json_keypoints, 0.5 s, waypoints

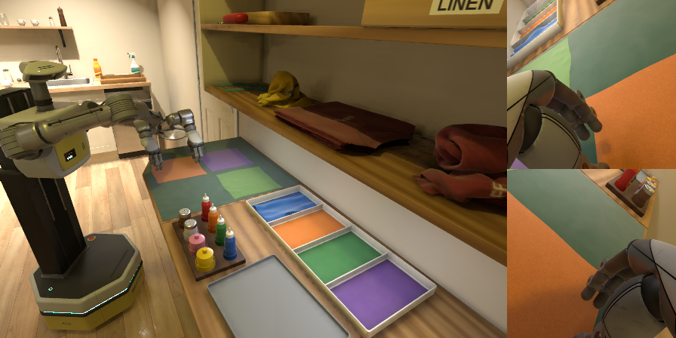R 458 111 45, 0 0 -100, 58 -81 0, 37, tips 14 25 135, 26 77 135, 7 77 135, -11 43 71. L 637 207 46, 1 0 -100, -64 77 0, 34, tips 15 -26 134, 25 -77 136, 7 -76 135, -11 -43 71. Base. Camera 982 -1160 699, -2 89 -46, 100 3 2
{"right": {"points": [458.0, 110.5, 164.6, 441.8, 133.8, 44.7, 474.8, 87.9, 44.6], "thumb": [14.2, 24.5, 134.6], "index": [25.6, 77.2, 135.4], "middle": [6.8, 77.3, 135.3], "ring": [-10.8, 43.4, 71.1]}, "left": {"points": [636.6, 206.7, 166.0, 619.9, 227.6, 45.9, 654.5, 185.7, 46.0], "thumb": [14.5, -25.9, 133.8], "index": [25.4, -76.5, 135.8], "middle": [6.6, -76.2, 134.9], "ring": [-10.7, -43.5, 71.0]}, "base": [0.0, 0.0, 0.000]}

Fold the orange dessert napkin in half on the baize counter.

{"right": {"points": [456.3, 111.3, 141.5, 439.4, 134.7, 21.6, 472.5, 88.6, 21.4], "thumb": [14.0, 24.3, 134.6], "index": [25.4, 77.2, 135.3], "middle": [6.8, 77.4, 135.3], "ring": [-10.8, 43.5, 71.5]}, "left": {"points": [633.7, 205.7, 141.6, 616.0, 227.3, 21.5, 651.5, 184.0, 21.6], "thumb": [14.6, -24.4, 133.6], "index": [25.4, -77.2, 135.6], "middle": [6.6, -77.4, 134.9], "ring": [-10.7, -43.9, 70.9]}}
